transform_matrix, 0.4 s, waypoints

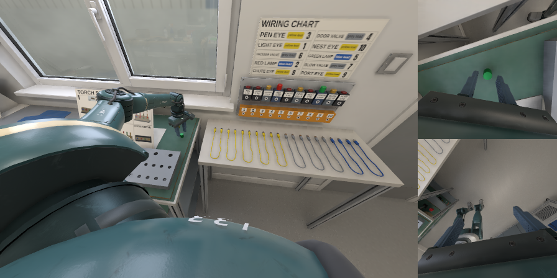R 380 -336 499, 0 0 -100, 0 -100 0, 110. L 482 554 53, 0 0 -100, -100 0 0, 40. Base. Head 38 44. Camera 94 50 591, 57 44 -70, 61 -79 0
right matrix: 1.000 -0.002 0.001 0.380 -0.002 -1.000 0.000 -0.336 0.001 0.000 -1.000 0.499; gripper: 0.110
left matrix: -0.003 -1.000 -0.004 0.482 -1.000 0.003 -0.001 0.554 0.001 0.004 -1.000 0.053; gripper: 0.040
base: 0.000 0.000 0.000
head: 0.659 0.769

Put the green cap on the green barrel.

right matrix: 1.000 -0.001 0.000 0.380 -0.001 -1.000 0.000 -0.336 0.000 0.000 -1.000 0.499
left matrix: 0.134 -0.991 -0.004 0.482 -0.991 -0.134 -0.002 0.554 0.002 0.004 -1.000 0.036
head: 0.657 0.768
